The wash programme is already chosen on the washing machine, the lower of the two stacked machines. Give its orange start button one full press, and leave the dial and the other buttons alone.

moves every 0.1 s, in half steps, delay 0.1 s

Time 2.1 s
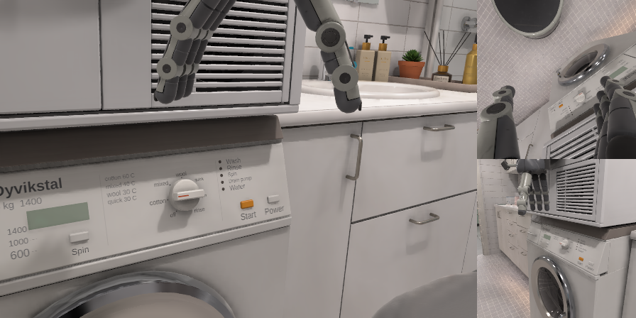C514 R505512369500600500402500518152t500408676i530590678m500590678r470590678e545400289

hold
Rt500509504i500495502m500495502r500495502
Rt500540512i500476509m500476509r500476509
Rt500581510i500449513m500449513r500449513
Rt500612491i500436509m500436509r500436509
Rt500603474i500443502m500443502r500443502
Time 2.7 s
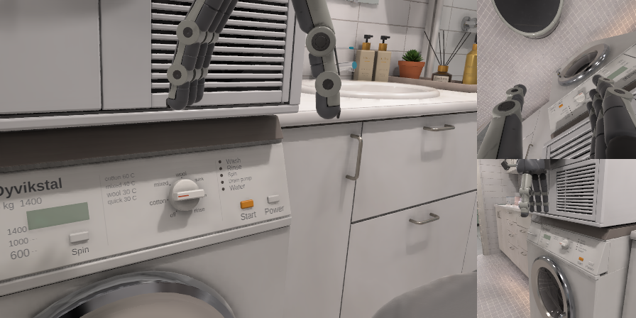C514 R505512369500600500402500518078t500456689i530558689m500558689r470558689e545400289

hold
Ri500489499m500494500r500489499
Rt500519489i500498499m500486498r500498499
Rt500513491i500495490m500474487r500495490
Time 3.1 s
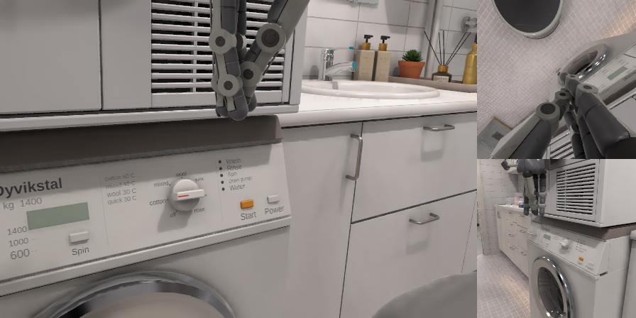C514 R505512369500600500402500518000t500521676i530515689m500537692r470515690e545400289

Rt500494500i500493470m500471467r500493470
Rt500484500i500501450m500473447r500501450
Rt500481502i500508456m500478451r500508456
Rt500480506m500476460
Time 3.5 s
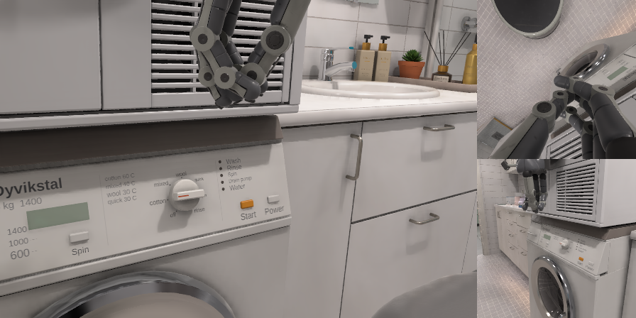C514 R505512369500600500402500518000t500523670i530504659m500538677r470504659e545400289

Rt500493501i500505492m500488477r500505492
Rt500493500i500503497m500500495r500503497
Rt500495500m500500495
R504510508506500502500i500501499r500501499
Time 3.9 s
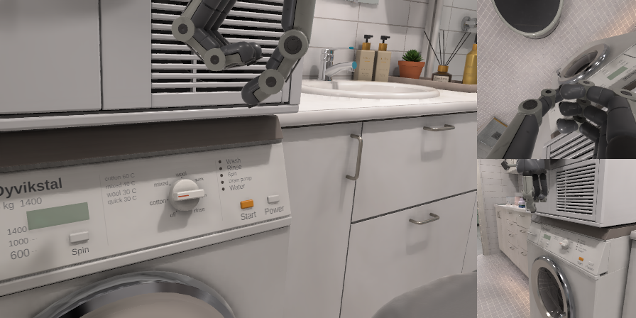C514 R505512369500600500402500518000t500504675i530513633m500515637r470513633e545400289

R509524520513498506500
R515538533521496509500
R518546541528496510500
R520550542531496513500
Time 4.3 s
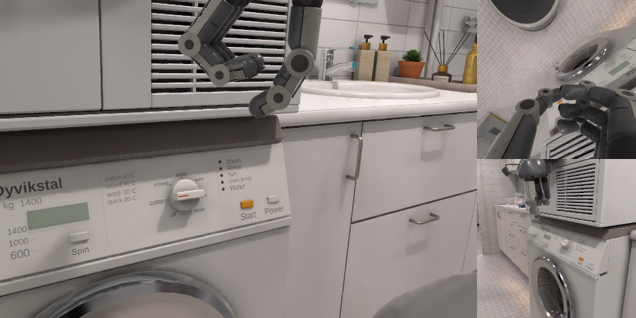C514 R507518374495599511401493515000t500500676i530514632m500514633r470514632e547400289

R518548541533496514500
R519548539531496515500
R517548540531496515500
R515546538530498517500
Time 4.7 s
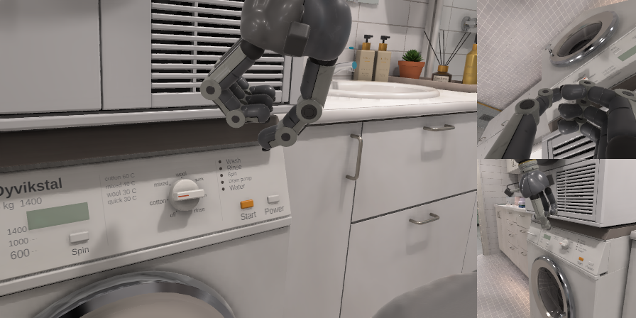C514 R511529384484593533402480509000t500500676i530514632m500514633r470514632e550401292

R515546536529498519500
R516546537529500519500
R516546537529502521500
R511546537528504526500
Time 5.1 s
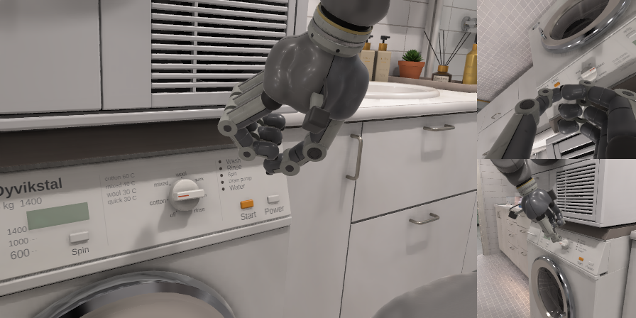C514 R513538392474583549405468504000t500500676i530514632m500514633r470514632e558405299

R511548537527506527500
R506548536524506528500
R502544533521508528500
R500534526516508521500
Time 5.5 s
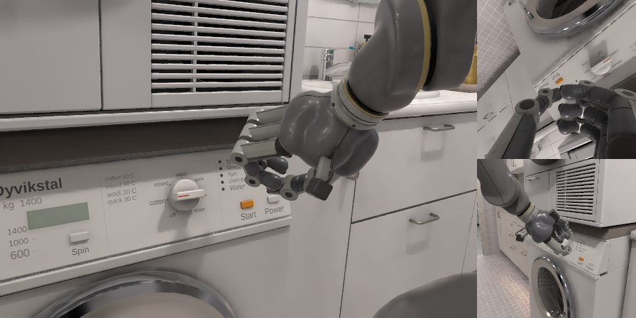C514 R515549401461565565414448500000t500500676i530514632m500514633r470514632e581424318

R496522515511506515500
R495510506506502508500
R499504502
R500500500502500501500
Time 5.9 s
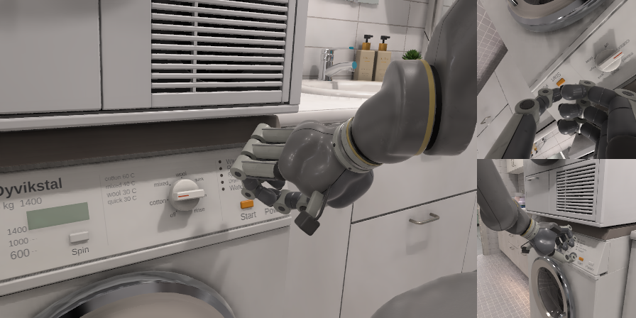C514 R514553404458557571420441499000t500500676i530514632m500514633r470514632e586431322

hold
hold
R493510505
R484520510
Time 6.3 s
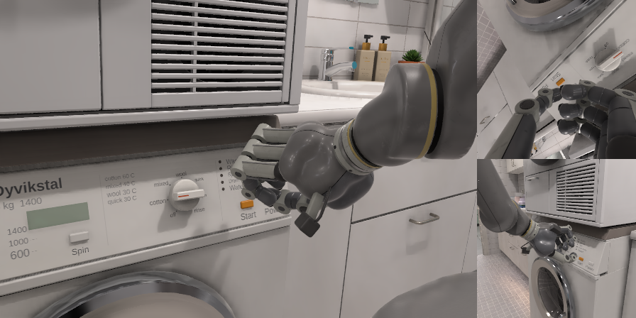C514 R514553404458556571420440499000t500500676i530514632m500514633r470514632e586432323

R480524515
R481518513
R484512513
R489508514
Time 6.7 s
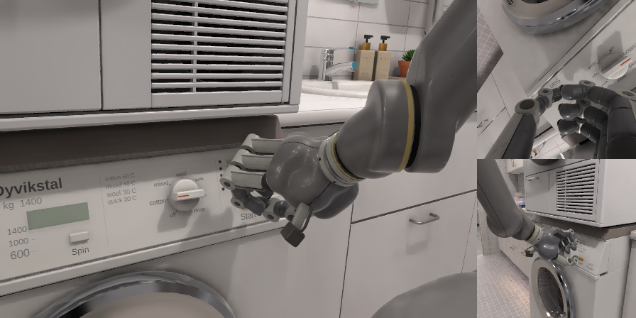C514 R510558407457556571420440499000t500500676i530514632m500514633r470514632e583436328

R492506509
R495504509
R494502508
R494502508
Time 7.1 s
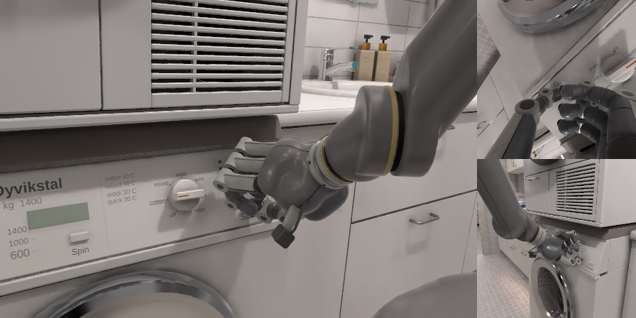C514 R508559409458556571420440499000t500501675i530514632m500514633r470514632e582438329

Rt500499501
hold
Rt500498502
hold
R496500505
R506494489
R520486470t500497502e519482477
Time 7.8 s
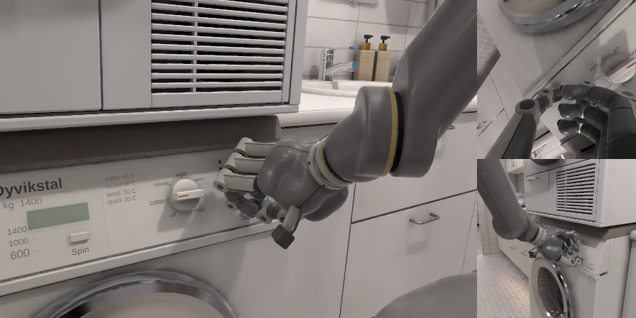C514 R509559408458556571420440499000t500500676i530514632m500514633r470514632e582437329

R536470447494500495500t500499501e515450453
R548458433485500490500e500418428
R546448432477500487500t500501499e486404410
R542448436471500484500e472406402
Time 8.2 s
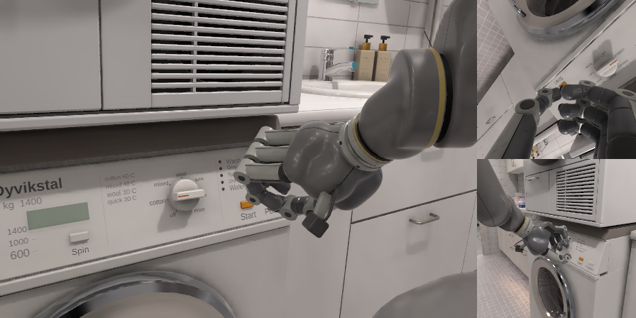C514 R518551395462565565416446505000t500499677i530514632m500514633r470514632e583422314

R536452447473500486500
R529462459480500489500
R518478476488500493500
hold
